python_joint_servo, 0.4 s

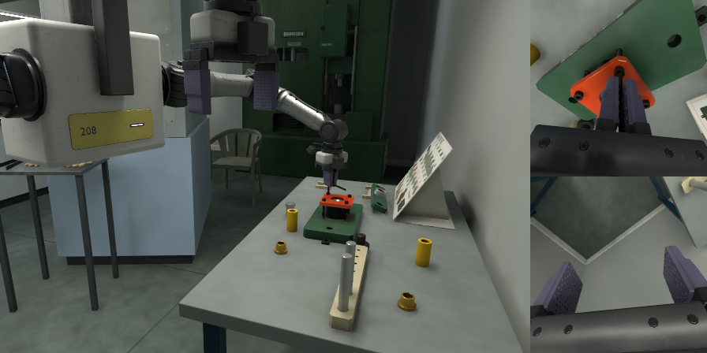R joints 107 33 -86 99 106 -100 86, 504 -125 1258, 0 0 -100, 30 96 0, 94. L joints 68 92 -93 96 88 -66 -29, 356 615 954, -1 0 -100, 56 83 0, 5. Torso joints 412. Base. Camera 791 -517 1288, -50 82 -26, 85 52 1
right.servo_j([1.861, 0.571, -1.509, 1.731, 1.848, -1.744, 1.493])
right.gripper.move(0.094)
left.servo_j([1.194, 1.599, -1.617, 1.677, 1.535, -1.156, -0.508])
left.gripper.move(0.005)
torso.move(0.412)
base.move(0.000, 0.000, 0.000)

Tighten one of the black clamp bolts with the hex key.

left.servo_j([1.187, 1.593, -1.622, 1.671, 1.534, -1.143, -0.507])
left.gripper.move(0.000)
